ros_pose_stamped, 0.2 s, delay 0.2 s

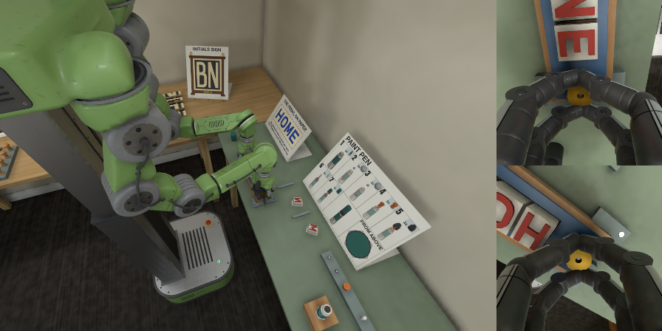R 410 -96 42, 0 0 -100, 62 -79 0, 0, tips 20 -4 147, 18 4 146, -18 4 146, -18 -2 145. L 411 99 40, 1 -1 -100, -100 9 -1, 0, tips 19 3 143, 18 -3 145, -18 0 144, -18 6 145. Base. Camera 177 -598 920, 20 59 -78, 94 -34 -1
right_pose: {position: {x: 0.4098, y: -0.0961, z: 0.0418}, orientation: {x: 0.945, y: 0.326, z: 0.000, w: 0.001}}
right_gripper: {position: 0.0000}
right_thumb: {thumb_x: 0.0197, thumb_y: -0.0041, thumb_z: 0.1466}
right_index: {index_x: 0.0184, index_y: 0.0043, index_z: 0.1457}
right_middle: {middle_x: -0.0184, middle_y: 0.0042, middle_z: 0.1460}
right_ring: {ring_x: -0.0184, ring_y: -0.0020, ring_z: 0.1447}
left_pose: {position: {x: 0.4114, y: 0.0990, z: 0.0401}, orientation: {x: -0.676, y: 0.737, z: -0.006, w: 0.002}}
left_gripper: {position: 0.0000}
left_thumb: {thumb_x: 0.0190, thumb_y: 0.0028, thumb_z: 0.1427}
left_index: {index_x: 0.0184, index_y: -0.0035, index_z: 0.1449}
left_middle: {middle_x: -0.0184, middle_y: -0.0002, middle_z: 0.1440}
left_ring: {ring_x: -0.0184, ring_y: 0.0059, ring_z: 0.1454}
base: {forward: 0.0000, left: 0.0000, turn_left: 0.000}

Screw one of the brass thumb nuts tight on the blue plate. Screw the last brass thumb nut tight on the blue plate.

right_pose: {position: {x: 0.4099, y: -0.0965, z: 0.0411}, orientation: {x: 0.989, y: -0.149, z: 0.002, w: -0.001}}
right_thumb: {thumb_x: 0.0180, thumb_y: 0.0226, thumb_z: 0.1293}
right_index: {index_x: 0.0184, index_y: -0.0308, index_z: 0.1209}
right_middle: {middle_x: -0.0184, middle_y: -0.0311, middle_z: 0.1204}
right_ring: {ring_x: -0.0184, ring_y: 0.0303, ring_z: 0.1216}
left_pose: {position: {x: 0.4108, y: 0.1000, z: 0.0407}, orientation: {x: -0.255, y: 0.967, z: -0.003, w: 0.003}}
left_gripper: {position: 0.0004}
left_thumb: {thumb_x: 0.0188, thumb_y: -0.0148, thumb_z: 0.1314}
left_index: {index_x: 0.0184, index_y: 0.0300, index_z: 0.1203}
left_middle: {middle_x: -0.0184, middle_y: 0.0317, middle_z: 0.1195}
left_ring: {ring_x: -0.0184, ring_y: -0.0286, ring_z: 0.1207}
base: {forward: -0.0001, left: 0.0000, turn_left: 0.000}
